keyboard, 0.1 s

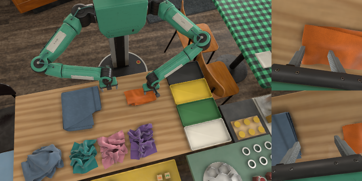R -145 1188 543, 0 100 0, 97 0 24, 90. L 144 1249 549, 0 100 0, -97 0 -24, 60. Base. Camera 1293, 3 91 41, 100 -3 0

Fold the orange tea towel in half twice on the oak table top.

L> f2
